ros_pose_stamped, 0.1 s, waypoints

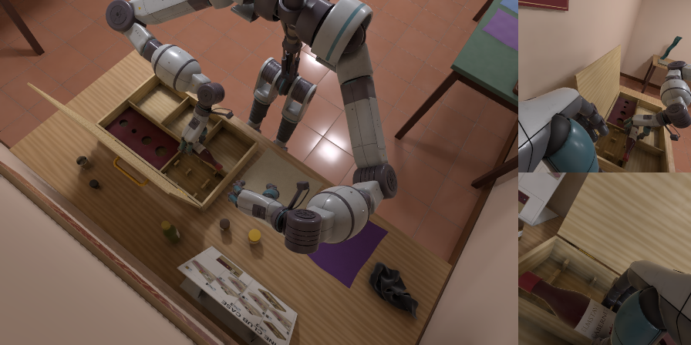R 470 -102 932, 6 -2 -100, 100 -6 6, 42, tips 22 27 153, 29 90 154, 6 90 154. L 584 267 1280, -58 -33 -74, -57 82 8, 60, tips 21 -18 153, 30 -98 154, 6 -99 154. Base. Camera 906 425 2197, -36 -18 -91, -59 80 8
right_pose: {position: {x: 0.4701, y: -0.1018, z: 0.9322}, orientation: {x: 0.728, y: 0.684, z: 0.014, w: 0.030}}
right_gripper: {position: 0.0422}
right_thumb: {thumb_x: 0.0216, thumb_y: 0.0272, thumb_z: 0.1527}
right_index: {index_x: 0.0294, index_y: 0.0896, index_z: 0.1542}
right_middle: {middle_x: 0.0061, middle_y: 0.0901, middle_z: 0.1540}
left_pose: {position: {x: 0.5841, y: 0.2671, z: 1.2802}, orientation: {x: 0.294, y: -0.886, z: 0.070, w: 0.352}}
left_gripper: {position: 0.0597}
left_thumb: {thumb_x: 0.0210, thumb_y: -0.0181, thumb_z: 0.1533}
left_index: {index_x: 0.0300, index_y: -0.0979, index_z: 0.1543}
left_middle: {middle_x: 0.0057, middle_y: -0.0985, middle_z: 0.1544}
base: {forward: 0.0000, left: 0.0000, turn_left: 0.000}

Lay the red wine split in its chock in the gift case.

right_pose: {position: {x: 0.4749, y: -0.1008, z: 0.9365}, orientation: {x: 0.724, y: 0.689, z: -0.001, w: 0.013}}
right_gripper: {position: 0.0274}
right_thumb: {thumb_x: 0.0247, thumb_y: 0.0614, thumb_z: 0.1423}
right_index: {index_x: 0.0294, index_y: 0.0673, index_z: 0.1484}
right_middle: {middle_x: 0.0062, middle_y: 0.0768, middle_z: 0.1501}
left_pose: {position: {x: 0.5835, y: 0.2672, z: 1.2810}, orientation: {x: 0.295, y: -0.885, z: 0.071, w: 0.352}}
left_gripper: {position: 0.0601}
left_thumb: {thumb_x: 0.0210, thumb_y: -0.0179, thumb_z: 0.1533}
left_index: {index_x: 0.0301, index_y: -0.0980, index_z: 0.1543}
left_middle: {middle_x: 0.0057, middle_y: -0.0988, middle_z: 0.1544}
base: {forward: -0.0008, left: 0.0001, turn_left: 0.000}
